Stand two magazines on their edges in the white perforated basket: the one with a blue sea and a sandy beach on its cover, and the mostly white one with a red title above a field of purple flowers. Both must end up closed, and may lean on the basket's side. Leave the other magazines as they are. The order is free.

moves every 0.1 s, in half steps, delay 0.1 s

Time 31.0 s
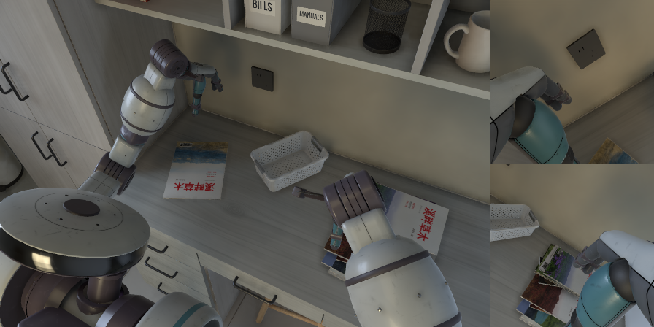C548 R548692377500600500548500588119t521487652i530630654m506630655e566679250 L458713514499600500452500412119t521514652i530370654m506370654e380746464

hold
R507506506 L502506500500504500500t500497501i500503501m500504500
R515518514498500500500 L505514503500512500500t500496501i500505501m500505500e481502502
R529532525496500501500 L508524508502522500500t500496501m500505500e462500503
R539542536496500501500 L509532512502530499500t500496501i500504500m500504500e450498505
R546550542496500501500 L511538513500536498500t500493502i500503501m500502500e446498504
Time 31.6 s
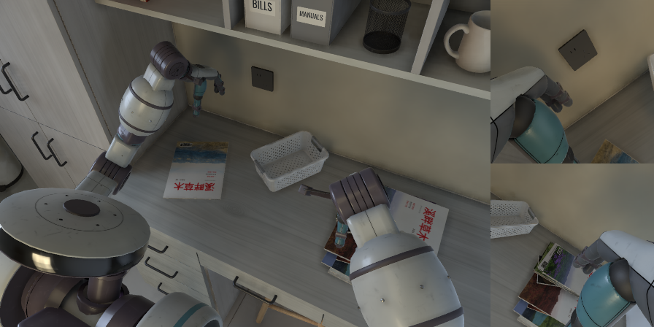C548 R555699383499600497548503588119t521486652i530630654m506630655e566676252 L460719516499600501437500422112t522509653i530377655m506376654e374746465

R550552543494500501500 L509540514500538498500t500498500i500501500e455504500
R550552543496500501500 L511538515502538499500t500496501i500503501m500501500e472512495
R547552544496500501500 L511540513502536499500t500492501i500506501m500503500
R550554543496500501500 L511540513500536498500t500502499i500499499m500501500
R550552543496500499500 L511540513500536498500i500497499
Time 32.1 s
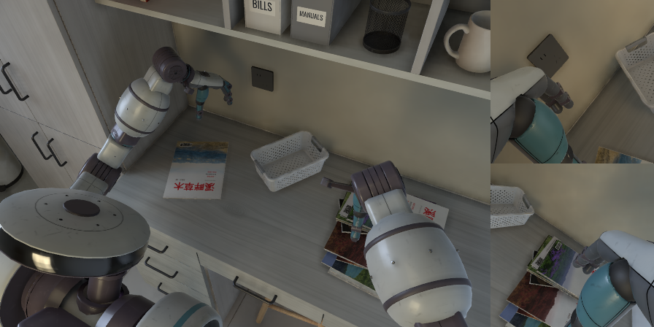C548 R568713394497600491548509587119t521486652i530630654m506630655e566664260 L463729520500600503415501448103t522503654i530380655m506378654e367749464

R547552544496500499500 L511538513502536499500m500499500
R547552544496500501500 L513538513502536499500m500499500
R549550545496500501500 L511538513502536499500t500501500
R551550545 L511540513502538499500
R551548545498500500500 L505540512502538499500
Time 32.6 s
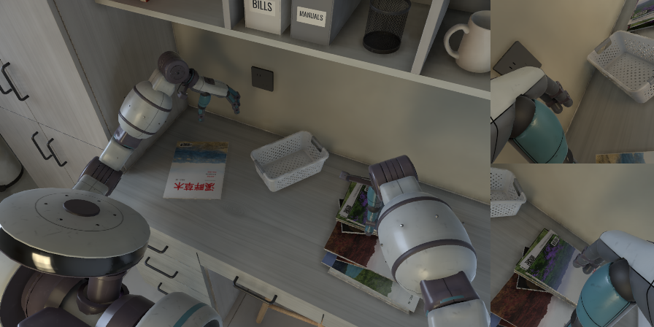C548 R579725405496599486548514587119t521486652i530630654m506630655e567655275 L466738523501600505403502477111t521508653i530377655m506377654e368751463

R551546545496500499500 L502540509500536498500
R550544549496502499500 L496540507500536498500
R550544549498502500500 L490542506502536500500
R551544547498500501500 L486542505502536500500
R551544547498500501500 L489540504502536500500
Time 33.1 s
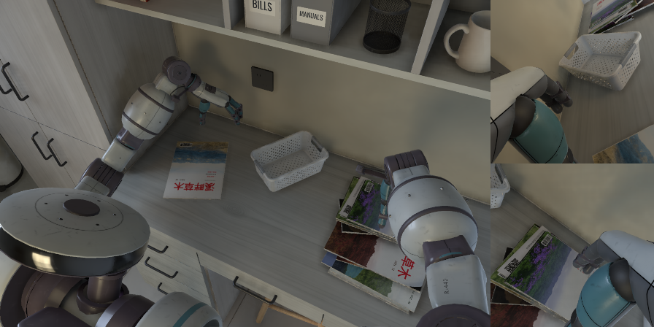C548 R593737417495598482548518586119t521486652i530630654m506630655e569651294 L464749524504600506401503511111t521507653i530377655m506377654e368752463

R551546547498500500500 L488538505502536500500
R551546547498500500500 L486540505502536500500
R551544547496500499500 L486540505502536500500
R547544546496500499500 L489542504502536500500
R538546538 L490546506502534500500
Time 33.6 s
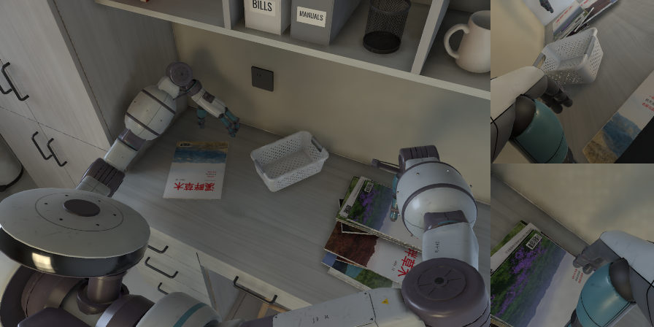C548 R607750431494597477548523585119t521486652i530630654m506630655e571655313 L461761526506600506411503546111t521507653i530377655m506377654e370752463

R528548527500500500500 L490552506500532500500
R518546519 L496554509500524500500
R509544512 L501556513501512502500
R504536507 L504550511
R505528505 L504538507500500500500
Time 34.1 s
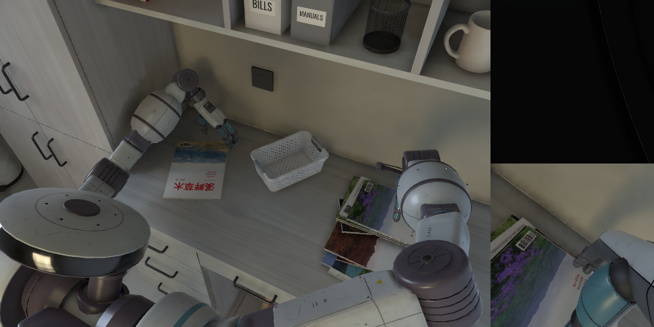C548 R610761435494597477548523585119t521486652i530630654m506630655e572661322 L461775528506600505419502559111t521507653i530377655m506377654e373752462

R503516505 L503522505
hold
hold
hold
hold
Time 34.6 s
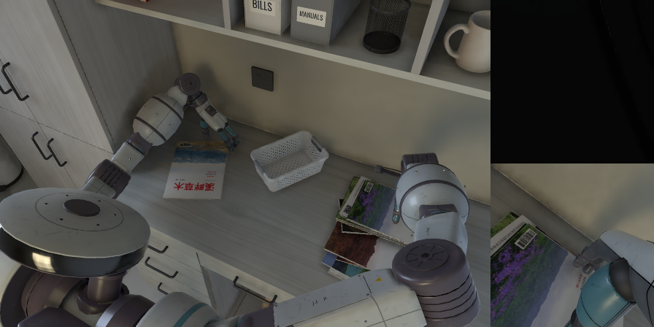C548 R611762435494597478548522585119t521486652i530630654m506630655e572662323 L461777529507600505419502559111t521507653i530377655m506377654e374753462

R500502500
R500506500
R499510498
R499510498
R500510500
R500510500
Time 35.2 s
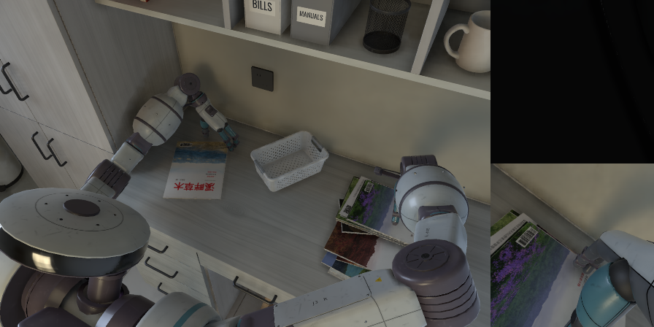C548 R610764435494597478548522585119t521486652i530630654m506630655e572662323 L461777529507600505419502559111t521507653i530377655m506377654e374753462

R500510500
R500500500
hold
hold
hold
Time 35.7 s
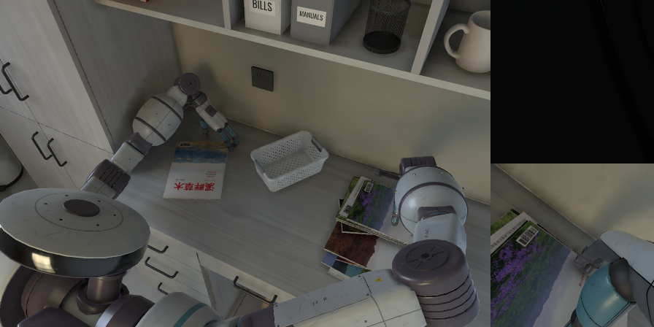C548 R610765435494597478548522585119t521486652i530630654m506630654e572663323 L461777529507600505419502559111t521507653i530377655m506377654e374753462

hold
hold
R505498514
R512496529
R516498537
R516504535
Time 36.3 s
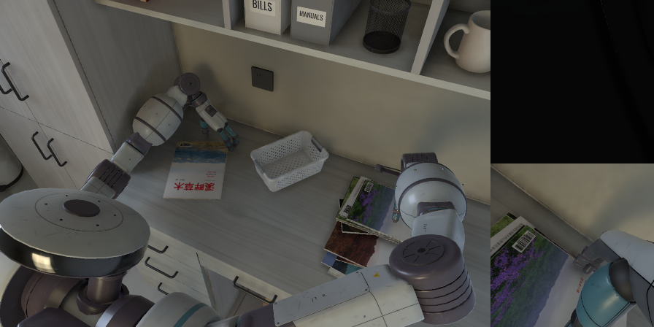C548 R613765441494597478548523585119t521486652i530630654m506630654e572664328 L461777529507600505419502559111t521507653i530377655m506377654e374753462

R516510528
R511512521
R503510503
R495506488
R489500477
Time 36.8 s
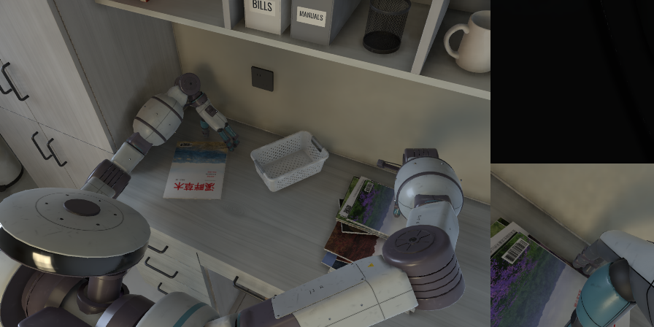C548 R614767443494597478548522585119t521486652i530630654m506630654e572666332 L461777529507600505419502559111t521507653i530377655m506377654e374753462

R484496472
R481496467
R478498464
R479496460
R479496460m500497501
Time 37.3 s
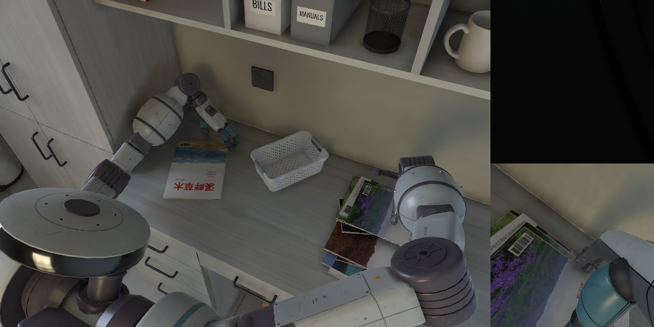C548 R609766435495598478548521585119t521486652i530630653m506632654e573662322 L461777529507600505419503559111t521507653i530377655m506377654e374753462

R479496460
R478496462
R478496462i500499500m500497500
R479496466
R487498478i500499500
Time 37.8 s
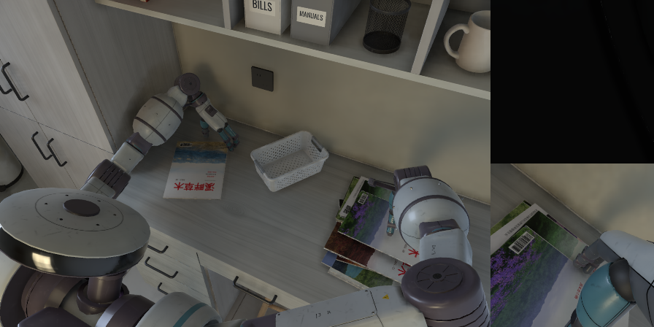C548 R604764424495598478548521585119t521486652i530629654m506630654e573660311 L461777529507600505419503559111t521507653i530377655m506377654e374753462

Ri500501500
hold
hold
hold
R500498500 L500500500
R500494500 L500502500
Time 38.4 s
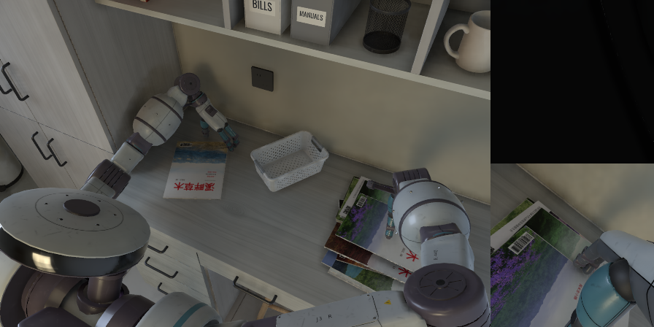C548 R603764423494597478548522585119t521486652i530630653m506630654e573660310 L461777529507600505419502559111t521507653i530377655m506377654e374753462

R500486500m501499501e498486500 Le501492496
R500478500e498480500 L500502500e499484494
R500472500m500501500e499476498 Le500478492
R500472498e499474498 Le500478490
R500466500e499468498 Le502474490
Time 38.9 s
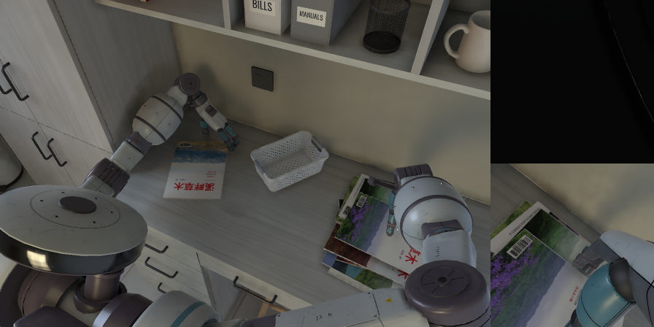C548 R603759423494597478548522585119t521486652i530630653m506629655e573655310 L461777529507600505419502558111t521507653i530377655m506377654e374749460

R500462500e497466497 Le502472490
R500460500500500498500e497464497 Le502472490
R500458500e496462499 Le502470490
R500456500e496462499 Le502470490
R500456500e496462499 Le504470491
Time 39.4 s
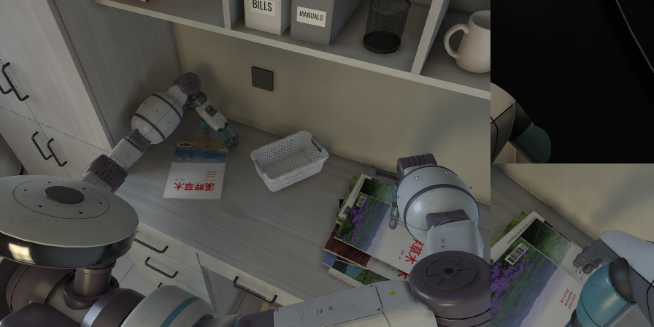C548 R603747423495597478548522585119t521486652i530630653m506630655e572645309 L461777529507600505419503559111t521507653i530377655m506377654e374741458

R500460500e498464500 Le504470491
R500462500e498464500 Le504468491
R500466500e498464501 L500500500e504466491
R500470500e498468501 Le506470491
R500476500e498476501 L500500500e504476493
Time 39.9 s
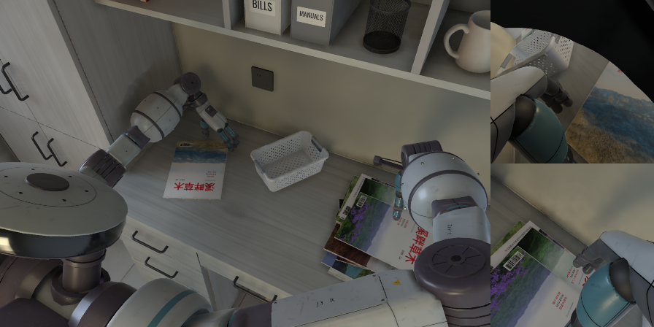C548 R603738423495597478548522585119t521486652i530630653m506630655e571635309 L461777529507600505419503559111t521507653i530377655m506377654e376733456

R502482500e500482500 L500500500e503482495
R500486500e500488500 Le503486497
Re500494500 L500496500
R500498498500500502500
L500498500
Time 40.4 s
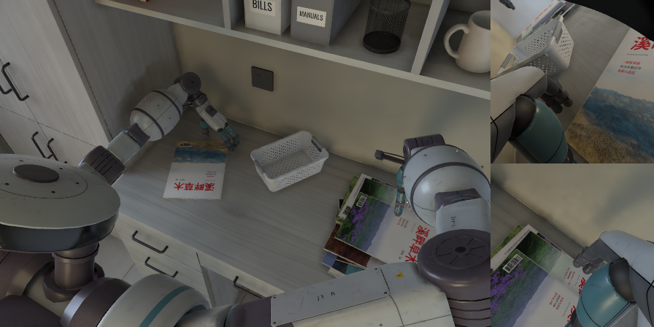C548 R603734423495597478548522585119t521486652i530630653m506630655e571633309 L461777529507600505419502559111t521507653i530377655m506377654e377730455

hold
hold
hold
Le517512490
Le531522483
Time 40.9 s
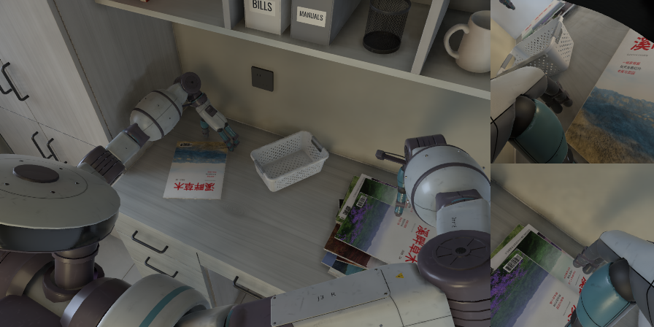C548 R603734423494597478548522585119t521486652i530630653m506630655e571633309 L461777529507600505419503559111t521507653i530377655m506377654e378731454

Le535524482
Le533520483
Le535516484
Le537514484
Le529510488
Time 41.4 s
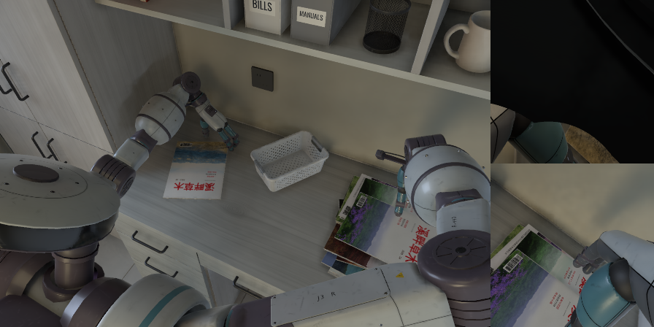C548 R603734423494597478548522585119t521486652i530630653m506630655e571633309 L461777529508600505419503559110t521507653i530377655m506377654e387736449

hold
hold
L500498502
hold
hold
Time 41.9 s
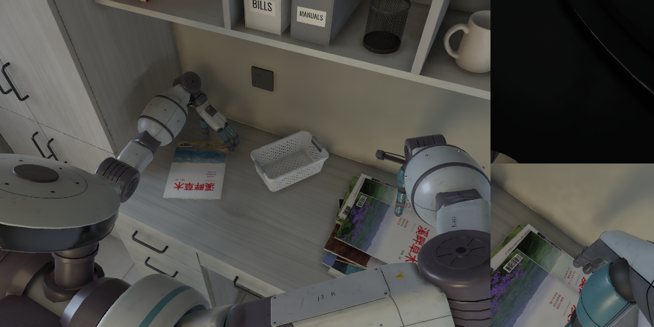C548 R603734423494597478548522585119t521486652i530630653m506630655e571633309 L461777529507600505419503559110t521507653i530377655m506377654e388736449

L500502500
L500506500
L500510500
L502510500502500500500
L502510500
L500508500
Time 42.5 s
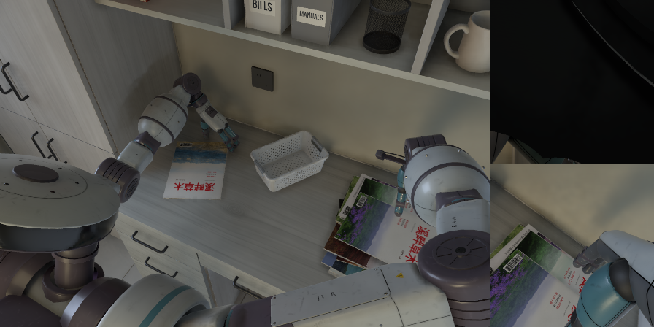C548 R603734423494597478548522585119t521486652i530630653m506630655e571633309 L461779529507600506419502559110t521507653i530377655m506377654e389737448

L500510500
L500510500
L500510500501498502500
L500500500500500500500
hold
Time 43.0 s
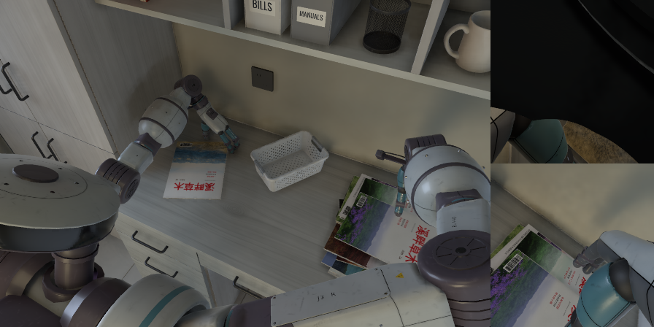C548 R603734423494597478548522585119t521486652i530630653m506630655e571633309 L461781529506600507419501558111t521508653i530377655m506377654e389737448

hold
hold
hold
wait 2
L497502495500498500500
L492502490
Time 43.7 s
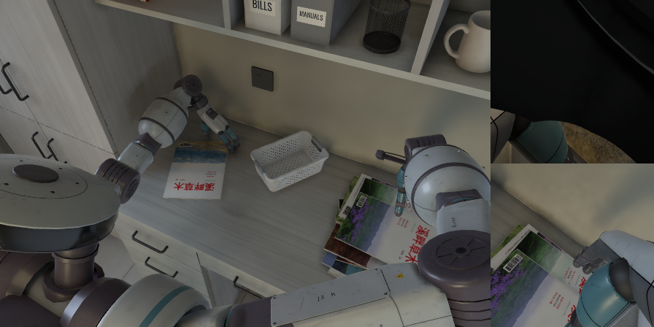C548 R603734423494597478548522585119t521486652i530630653m506630655e571633309 L461781529506600506419502558111t521508653i530377655m506377654e388738448

L484504482502498500500
L475504474502496500500t500499500
L463504467505490497500
L450504461508484494500t501499500
L440506457510478492500
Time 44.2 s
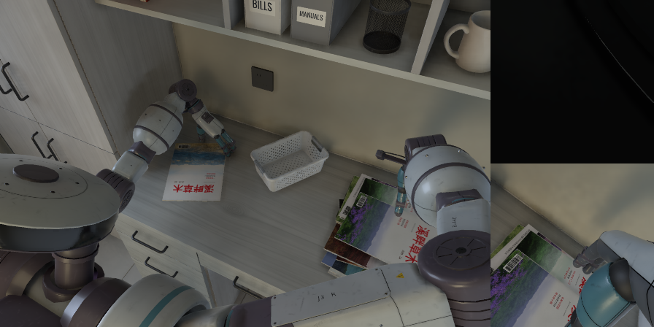C548 R603734423494597478548522585119t521486652i530630653m506630655e571633309 L455781523507599510416500554111t520507653i529376654m506377654e377751440

L441508455512476493500t502500500
L441510455512478493500
L443512454512478493500t503500501i501503501
L446514452512476495500
L446516450509476496500t505499501
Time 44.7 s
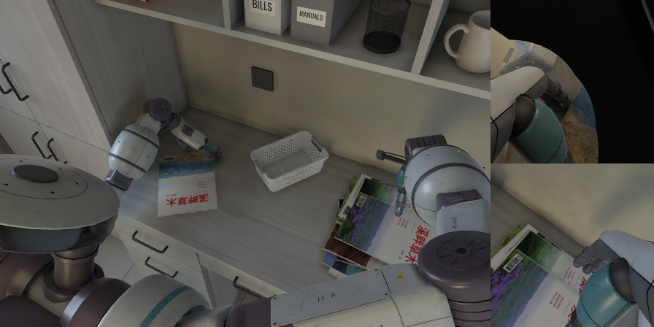C548 R603734423494597478548522585119t521486652i530630653m506630655e571633309 L440781512510596524406501535113t519509653i529374654m506377654e359769421

L448516449509478496500t505498501i502505501
L448518449511478496500t504498501m500501500
L450520449509476498500t504494502i501506502m500502500
L451520447507474497500
L453520446502474499500m500502500
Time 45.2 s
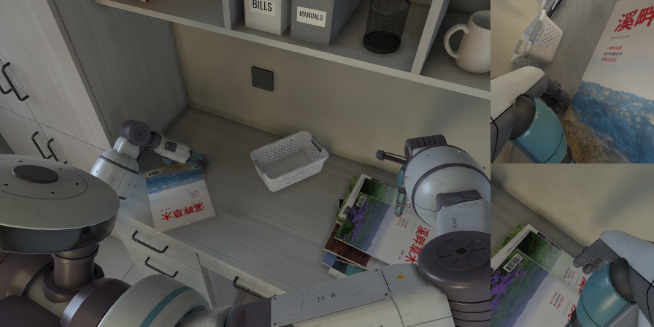C548 R603734423494597478548522585119t521486652i530630653m506630655e571633309 L427781499508593536401503514112t515507653i528372654m506378654e345779400

L456522442500476500500
L458522443498476501500
L458522445496474501500
L464522452496478501500t510497502i503508502
L472520463498484501500t511496502i503509502
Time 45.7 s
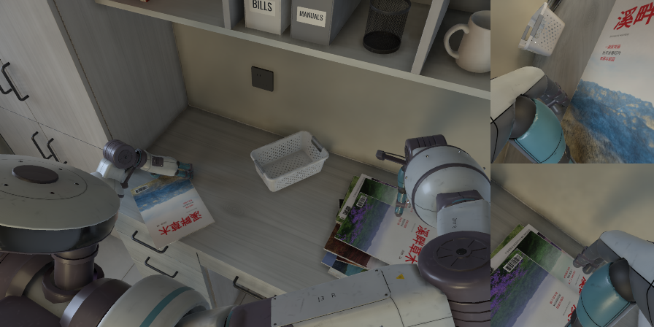C548 R603734423494597478548522585119t521486652i530630653m506630655e571633309 L415781484499592539401503490108t510504653i526372654m506379654e338785382

L482520479498490501500
Lt511496502i503510503m500501500
Lt511496502i503511503m500502500
Lt512498502i503510503
Lt512500501i503509502m500500501
L494516492496496499500t512501501i503508502m500499500
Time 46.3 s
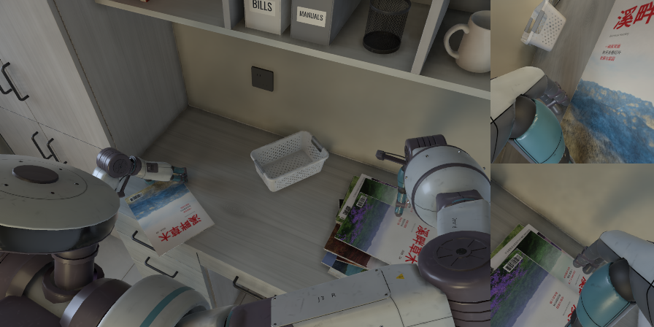C548 R603734423494597478548522585119t521486652i530630653m506630655e571633309 L413781481497592539401503487105t510502653i527372653m506381655e337785379

L489510485496492499500t512502501
L483506475496486501500t511503501i503506502
L479506466498482501500i502505501
L478506462498482500500t508502500i502504501m500498500
L479504460498482500500
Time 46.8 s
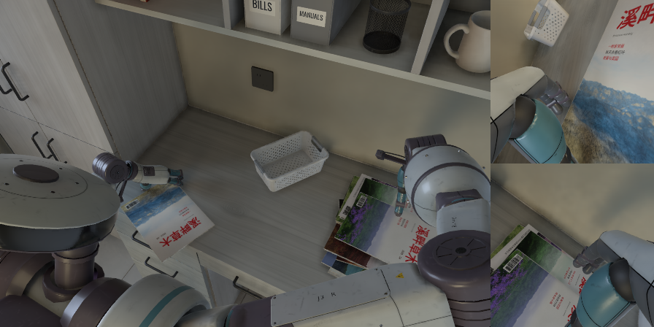C548 R603734423494597478548522585119t521486652i530630653m506630655e571633309 L409781475493592538403503475107t515505653i529376654m506380654e336787370

L481504460498480501500t506501500m500499500
L483504461498480501500
L483504461500482500500i501501500m500499500
L483504459500482500500
L486504464500484500500i500501500m500501500
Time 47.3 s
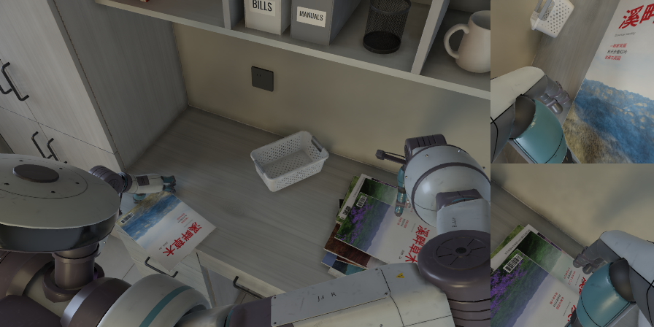C548 R603734423494597478548522585119t521486652i530630653m506630655e571633309 L404780464487593536409502460109t518506653i530377654m506378654e337788357

L489504475500488500500
L495504486500492500500
hold
hold
R497500493505500497500t500501500i500499500m500499500 L500490502e480494522
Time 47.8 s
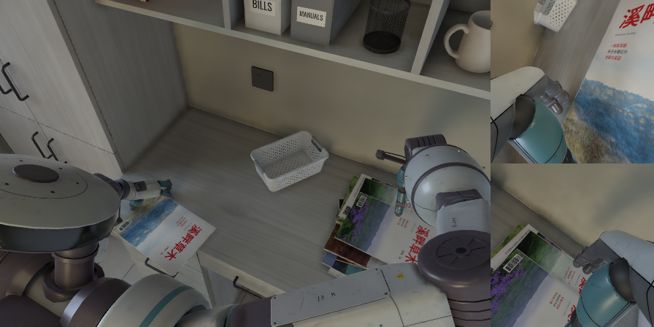C548 R603734423494597478548522585119t521486652i530630653m506630655e571633309 L403780461485592535411502454108t518506653i529377654m506379654e338789352

R495502485512498495500t500504501i500496501m500495500 L497476503499500498500t503495501i500505501m500502500e458488537
R494502472520496492500t500507501i500493501m500492500 L489462495503502488500t502493501i500505501m500503500e459488509
R494502466525496491500t500509501i500491501m500490500 L483458484507504477500t501493501i500505501e469490464
R500498498500500500500t500511500i500489500m500489500 L500500498500500500500t500502499i501499499m500501500e501500502
Rt500511500i500489500m500489500 Lt500501499i501502499m500504500
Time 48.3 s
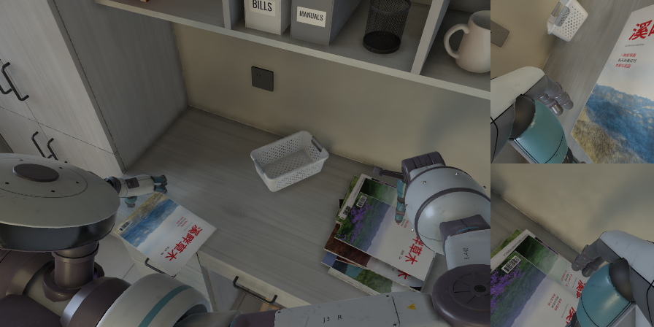C548 R602734418499599489547510588102t522497653i530619655m506619654e572634299 L401773459491592537411509455098t522500654i529382655m506382654e330787355

R502504525t500511500i500490500m500489500 Lt500497499i500505499m500507500
Rt500511500i500490500m500489500 L499504504t500492500i500509500m500510500
R499494494500500500500t500511500i500489500m500489500 Lt500490500i500510500m500511500
Rt500512500i500489500m500489500 Lt500489500i500510500m500511500
Rt500511500i500489500m500489500 Lt500489500i500511500m500511500
